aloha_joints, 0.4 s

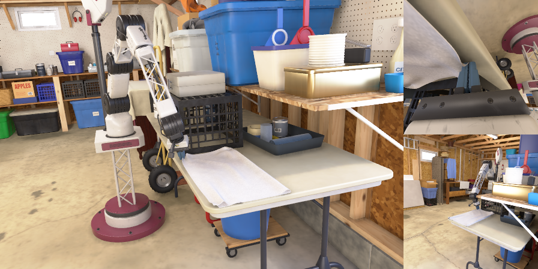R joints 76 35 14 91 22 57 -159, 286 -832 761, 24 32 -92, -91 40 -10, 1. Camera -3 -2274 1270, 25 93 -27, 96 -28 -6
[1.329, 0.618, 0.237, 1.595, 0.383, 0.993, -2.771, 0.01]

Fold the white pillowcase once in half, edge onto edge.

[1.325, 0.618, 0.237, 1.594, 0.386, 0.996, -2.769, 0.05]
